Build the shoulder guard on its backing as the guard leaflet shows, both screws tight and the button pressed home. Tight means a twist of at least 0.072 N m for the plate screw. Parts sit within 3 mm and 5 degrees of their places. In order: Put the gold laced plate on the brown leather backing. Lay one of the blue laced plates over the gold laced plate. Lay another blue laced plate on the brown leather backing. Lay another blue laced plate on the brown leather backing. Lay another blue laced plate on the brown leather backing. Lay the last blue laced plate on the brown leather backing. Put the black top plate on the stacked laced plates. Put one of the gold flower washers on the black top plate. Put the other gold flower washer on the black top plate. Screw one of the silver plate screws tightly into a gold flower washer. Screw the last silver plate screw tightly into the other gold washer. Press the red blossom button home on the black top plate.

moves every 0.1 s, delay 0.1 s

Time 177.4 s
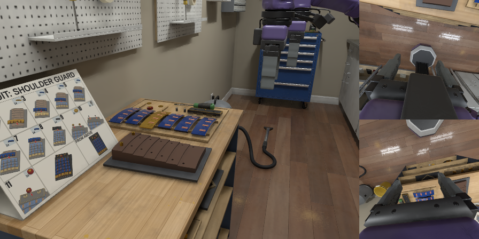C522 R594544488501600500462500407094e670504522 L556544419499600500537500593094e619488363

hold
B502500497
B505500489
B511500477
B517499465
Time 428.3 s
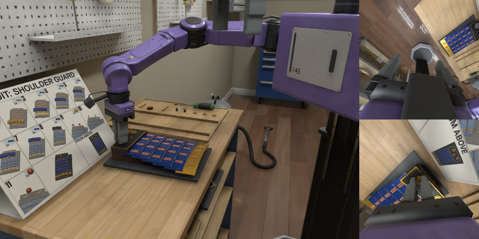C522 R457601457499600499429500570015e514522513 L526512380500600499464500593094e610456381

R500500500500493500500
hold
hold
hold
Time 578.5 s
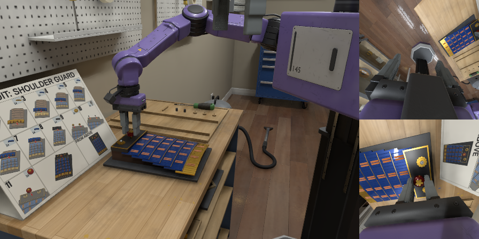C522 R463598466500600499405500531029e515512523 L526512379500600499464500593094e610455381

R499505501
hold
hold
hold
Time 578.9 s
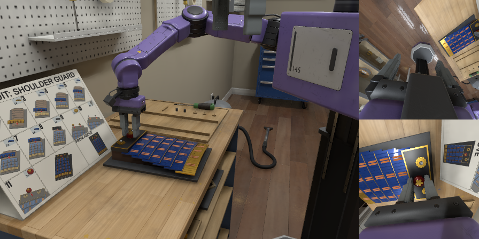C522 R463600466500600499405500531029e515513523 L526512379500600499464500593094e610455381

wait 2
R500501500
hold
R500502500
R500502500
R500502500
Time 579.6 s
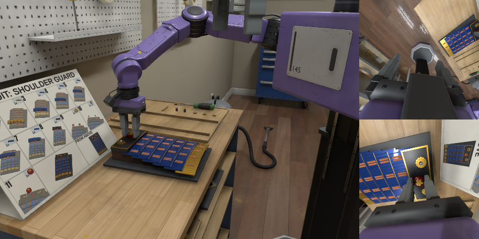C522 R463600466500600499405500531029e515514523 L526512379500600499464500593094e610455381

R500502500
hold
R500501501
R500501501
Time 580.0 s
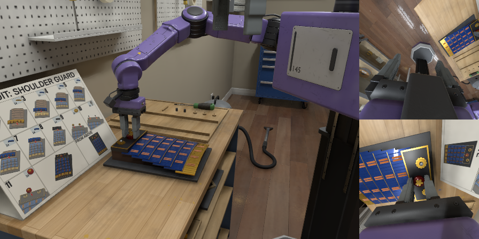C522 R463601466500600499405501531029e515514523 L526512379500600499464500593094e610455381

hold
R500502501
hold
R500502501
R500503501
hold
R500500500
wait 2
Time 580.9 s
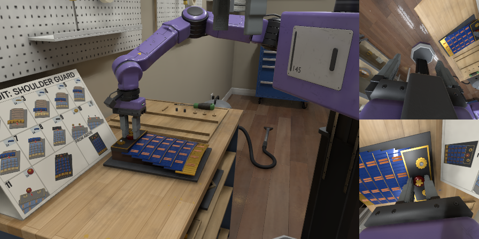C522 R463601466500600499405500531029e515514523 L526512379500600499464500593094e610455381

hold
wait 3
R500502501
R500505501
R500508501
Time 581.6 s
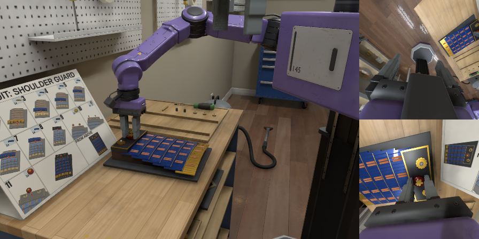C522 R463601466500600499405500531029e515514523 L526512379500600499464500593094e610455381

R500509501
hold
hold
R500508501
hold
hold
R500507501
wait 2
R499503500
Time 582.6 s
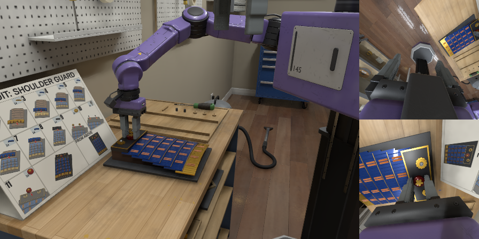C522 R463601466500600499405500531029e515514523 L527512379499600499464500593094e610455381

R499505501
hold
R499504501
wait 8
R499503501
hold
hold
hold
hold
hold
hold
hold
R499502501
hold
R499501501
hold
hold
hold
hold
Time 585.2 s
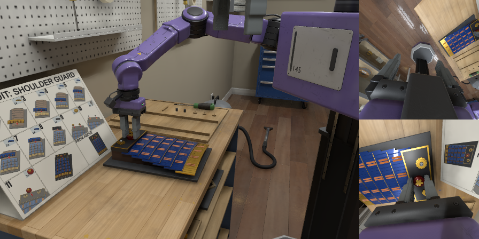C522 R463601466500600499405500531029e515514523 L527512379500600499464500593094e610455381

hold
hold
hold
R500500501
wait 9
R499499501
hold
hold
hold
hold
hold
hold
R500500500
hold
hold
hold
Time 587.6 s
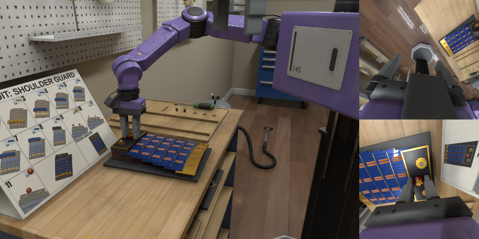C522 R463601466500600499405500531029e515514523 L526512379500600499464500593094e610455381

R500500500500500500521
hold
hold
hold
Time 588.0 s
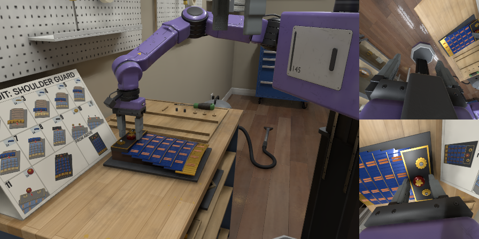C522 R463601466500600499405500531050e515514523 L526512380500600499464500593094e610455381

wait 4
R500492501500500500540
R500484502500500500540
R500472502500500500540
R501466501500500500511
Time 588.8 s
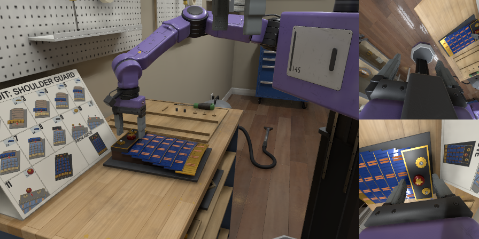C522 R463599466500600499405500531083e515513523 L526512379500600499464500593094e610455381

R503462501
R507463502
R511463504
R516464505
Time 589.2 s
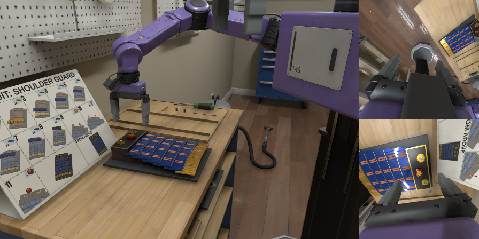C522 R464587467500600499405500531094e517507526 L526512379500600499464500593094e610455381

R519467505
R521472504
R518478502
R514484502
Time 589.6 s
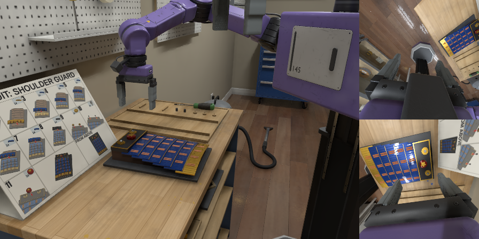C522 R470575468499600499405500531094e521500532 L526512380500600499464500593094e610455381

R508491501
hold
hold
hold
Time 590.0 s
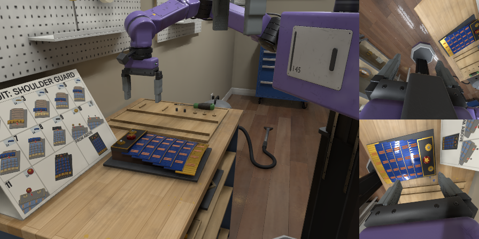C522 R473570469500600499405500531094e522498535 L526512379500600499464500593094e610455381

hold
hold
hold
hold
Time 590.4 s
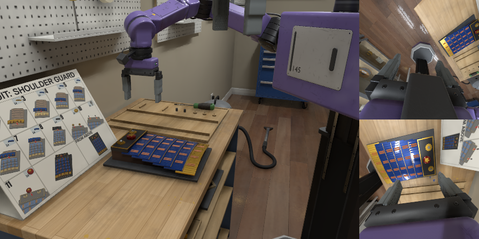C522 R473571469500600499405500531094e522498535 L526512379500600499464500593094e610455381

hold
hold
hold
hold
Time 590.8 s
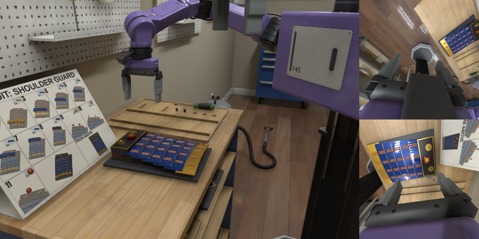C522 R473571469500600499405500531094e522498535 L526512379500600499464500593094e610455381

done
